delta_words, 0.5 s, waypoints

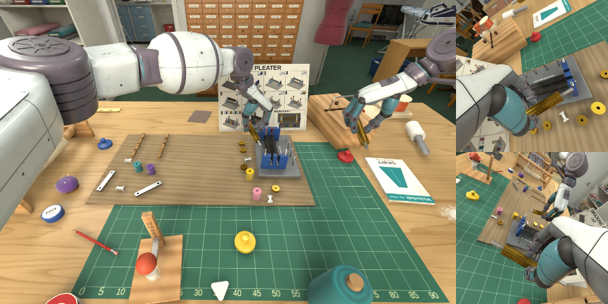R 418 367 534, 0 100 0, -97 0 26, 16, tips 22 41 153, 34 77 154, 9 77 154. L 89 446 643, -22 98 -3, -94 -22 -26, 16, tips 22 -41 153, 34 -77 154, 8 -77 154. Base. Head 0 41. Camera 583, 0 66 75, 100 0 0

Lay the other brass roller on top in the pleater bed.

R up 2 near 1 tipaway 0 close 14t503526490i498487496m499488495 L right 91 down 18 near 15 tipnear 2 cw 16 tipleft 2 close 15t503473489i498513496m499513494 B499500500 E500501
